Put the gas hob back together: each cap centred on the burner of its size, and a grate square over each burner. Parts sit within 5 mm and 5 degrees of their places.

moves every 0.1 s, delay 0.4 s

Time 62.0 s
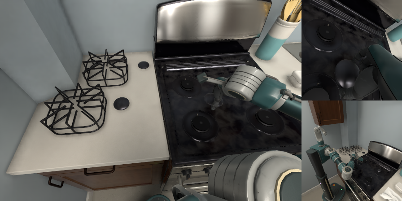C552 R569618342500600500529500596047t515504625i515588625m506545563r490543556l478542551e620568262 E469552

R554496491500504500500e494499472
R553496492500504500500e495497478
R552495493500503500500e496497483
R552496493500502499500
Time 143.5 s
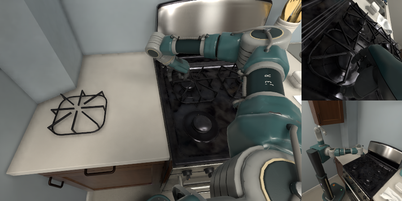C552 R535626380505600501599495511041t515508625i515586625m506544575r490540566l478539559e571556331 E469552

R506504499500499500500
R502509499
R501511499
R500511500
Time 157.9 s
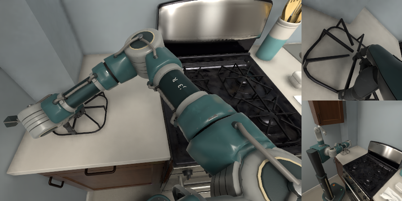C552 R426632322500600503490497599056t515498625i514595625m506545563r490542556l478542551e500558329 E469552

R500478499502500500500
R501478499
R504478500501499500500e506486502
R508477501501497500500e512483504
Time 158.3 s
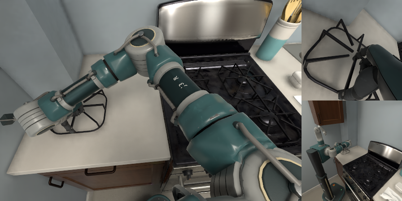C552 R426628322500600503490497599056t515498625i514595625m506545563r490543556l478542551e501556330 E469552

R516477502501493500500e523484508
R524479503501489500500e534486511
R534485505501485500500e547488513
R541491505501483500500e556491512
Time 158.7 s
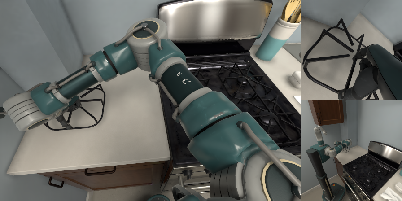C552 R427619322500600504489496599056t515498625i514595625m506545563r490543556l478542551e502552330 E469552

R543497505500481500500e562495509
R541499506500481500500e564498505
R538500506501481500500e564500501
R536498505501481500500e563502496
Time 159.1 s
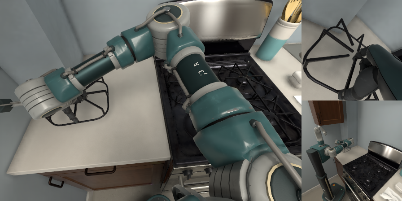C552 R436611325499600504475496597056t515498625i514595625m506545563r490543556l478542551e516545335 E469552

R536498504501480500500e562502490
R536498504501480500500e562502485
R536498504500481501500e562504480
R536498504500481501500e560506476
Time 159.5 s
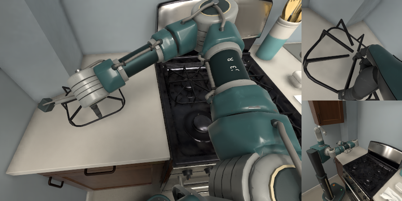C552 R453611328498600504449496586056t515498625i514595625m506545563r490543556l478542551e541544337 E469552

R536498503500481500500
R536499503500480500500
R536499503501480500500
R537499503501481500500
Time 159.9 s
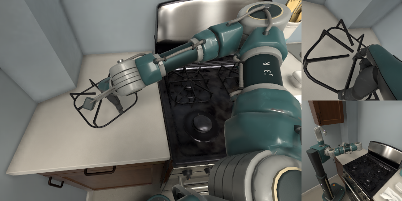C552 R468611330497600503427496568056t515498625i514595625m506545563r490543556l478542551e567545332 E469552

R537498501500481500500
R538497500500480501500
R539497499501480501500
R541498498501480501500
